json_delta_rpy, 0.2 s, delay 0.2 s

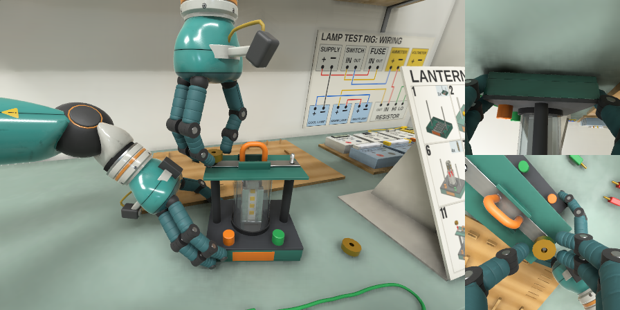R 435 -67 980, 0 0 -100, -56 83 0, 29, tips 0 -23 145, 12 22 146, -12 23 147. L 436 -63 844, -19 -69 -69, 96 -27 0, 103, tips 0 60 146, 12 -60 147, -12 -60 147. Base. Head -16 24. Camera 197 -25 1077, 88 -25 -41, -27 -96 0

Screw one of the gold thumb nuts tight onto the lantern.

{"right": {"position": {"x": -0.3, "y": 0.0, "z": -1.4}, "rotation": {"roll": -0.2, "pitch": 0.1, "yaw": 23.5}, "grip": 0.22, "thumb": {"thumb_x": 0.0, "thumb_y": 1.5, "thumb_z": 0.0}, "index": {"index_x": 0.0, "index_y": -1.6, "index_z": -0.1}, "middle": {"middle_x": 0.0, "middle_y": -2.6, "middle_z": 0.0}}, "left": {"grip": 0.70}}
